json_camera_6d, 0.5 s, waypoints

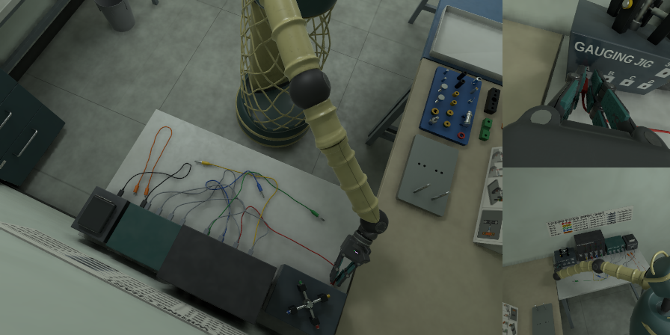R 292 374 1054, -48 86 19, -85 -50 15, 13. Base. Camera 1175, 2 -32 -95
{"arm": {"position": [0.292, 0.374, 1.054], "rotation": [-0.227, 0.089, -0.970, -0.850, -0.505, 0.152], "gripper": 0.013}, "base": [0.000, 0.000, 0.000]}

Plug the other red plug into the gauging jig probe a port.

{"arm": {"position": [0.283, 0.387, 1.048], "rotation": [-0.224, 0.079, -0.971, -0.850, -0.504, 0.155], "gripper": 0.007}, "base": [0.000, 0.000, 0.000]}
